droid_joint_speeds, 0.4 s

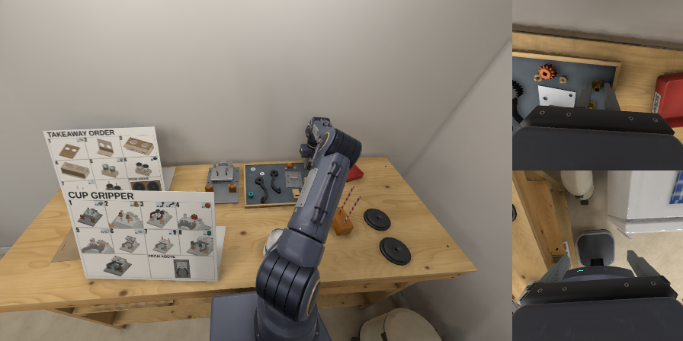R joints -39 18 -3 97 -16 77 41, 374 -49 254, 0 0 -100, 0 -100 0, 110. L joints 48 49 -39 48 23 70 13, 310 740 31, 0 0 -100, 100 -3 0, 22. Torso joints 530. Base. Head 84 45. Camera -19 83 686, 7 70 -71, 99 -11 0

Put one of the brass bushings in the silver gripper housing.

[0.00, 0.00, 0.00, 0.00, 0.00, 0.00, 0.00, 0.00, 0.01, 0.01, 0.00, -0.01, 0.00, 0.00, 0.00, 0.80, 0.000, 0.000, 0.000, 0.000, 0.00, 0.00]
